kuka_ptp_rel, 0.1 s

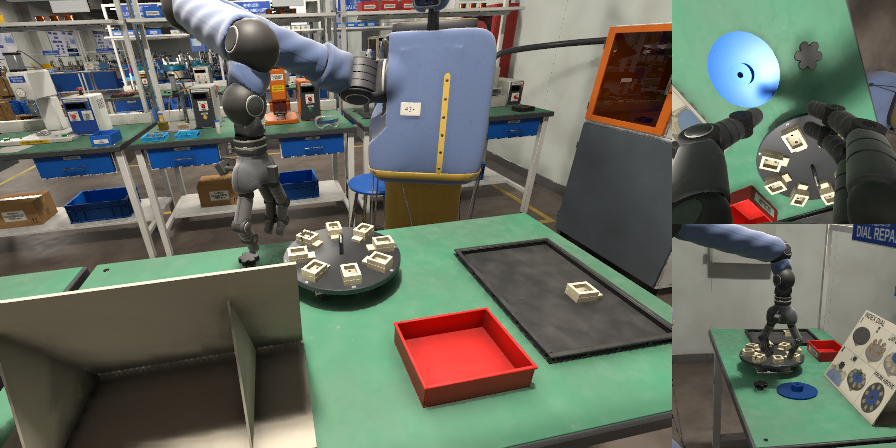R joints 123 43 -124 104 -74 20 -25, 764 -309 120, 1 0 -100, -99 13 -1, 56, tips 0 -40 177, 15 39 178, -15 38 178. Torso joints 550. Camera 1352 16 473, -86 -24 -46, -25 97 -4

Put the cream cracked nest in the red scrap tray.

PTP_REL {A1 0.49, A2 -0.28, A3 0.00, A4 1.93, A5 -0.05, A6 -0.19, A7 3.63}
GRIP(56.4)
